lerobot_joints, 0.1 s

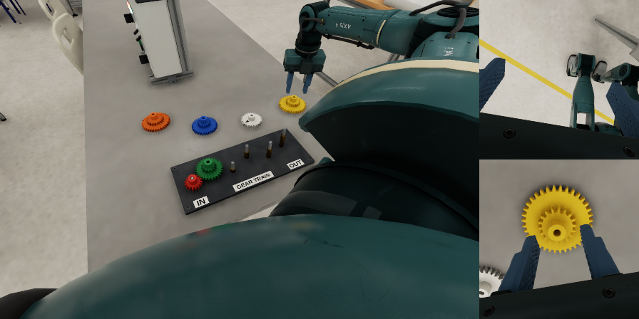R joints 81 88 -91 71 -87 80 -149, 361 -643 66, 1 0 -100, -74 -67 0, 45. L joints -12 125 31 103 127 -95 29, 376 347 339, 0 0 -100, 0 -100 0, 110. Torso joints 303. Base. Head -48 52. Camera 80 -56 475, 42 -46 -78, -74 -68 0
{"right_j1.pos": 80.7, "right_j2.pos": 87.6, "right_j3.pos": -90.7, "right_j4.pos": 71.0, "right_j5.pos": -87.0, "right_j6.pos": 80.1, "right_j7.pos": -148.9, "right_grip.pos": 41, "left_j1.pos": -12.3, "left_j2.pos": 125.5, "left_j3.pos": 30.6, "left_j4.pos": 103.3, "left_j5.pos": 127.2, "left_j6.pos": -94.9, "left_j7.pos": 28.6, "left_grip.pos": 100, "t1.pos": 303.4, "forward.pos": 0.0, "left.pos": 0.0, "turn_left.pos": 0.0, "pan.pos": -47.5, "tilt.pos": 51.6}

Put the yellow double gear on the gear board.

{"right_j1.pos": 80.2, "right_j2.pos": 87.7, "right_j3.pos": -90.9, "right_j4.pos": 71.2, "right_j5.pos": -86.8, "right_j6.pos": 79.4, "right_j7.pos": -148.8, "right_grip.pos": 36, "left_j1.pos": -12.3, "left_j2.pos": 125.5, "left_j3.pos": 30.6, "left_j4.pos": 103.3, "left_j5.pos": 127.2, "left_j6.pos": -94.9, "left_j7.pos": 28.6, "left_grip.pos": 100, "t1.pos": 303.4, "forward.pos": -0.1, "left.pos": -0.2, "turn_left.pos": 0.0, "pan.pos": -47.5, "tilt.pos": 51.6}
